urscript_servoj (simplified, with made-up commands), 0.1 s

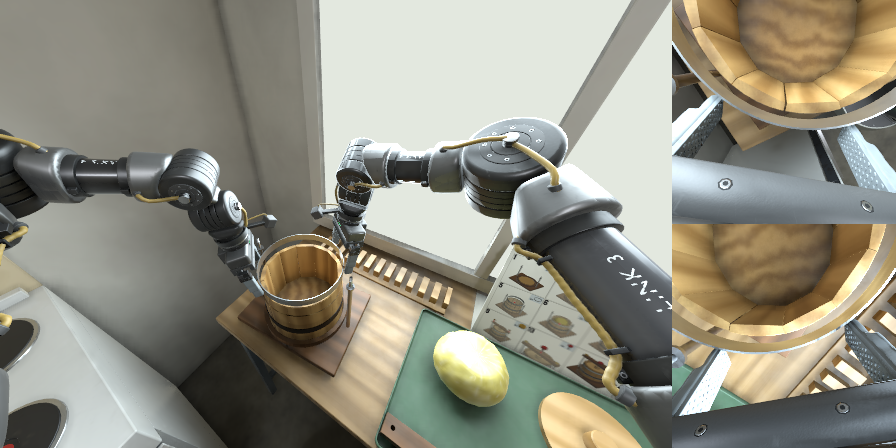R joints 107 -6 -117 66 -62 32 -125, 580 34 224, -6 15 -99, 92 38 1, 107. L joints 111 42 -111 117 -67 8 -81, 491 247 224, 8 -14 -99, -92 -39 -2, 107. Torso joints 753. Base. Camera 137 9 682, 78 7 -62, 9 -100 0
right: servoj([1.8669, -0.1112, -2.0353, 1.1537, -1.0743, 0.5604, -2.1816])
right: rq_move(7)
left: servoj([1.9298, 0.7243, -1.9444, 2.0501, -1.1740, 0.1324, -1.4219])
left: rq_move(6)
set_torso([0.753])
set_base([0.000, 0.000, 0.0000])

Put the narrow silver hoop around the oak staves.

right: servoj([1.8573, -0.0666, -1.9818, 1.2457, -1.0334, 0.4771, -2.1347])
right: rq_move(10)
left: servoj([1.9250, 0.7315, -1.9317, 2.0974, -1.1471, 0.0684, -1.3858])
left: rq_move(9)
set_base([0.000, 0.000, 0.0005])
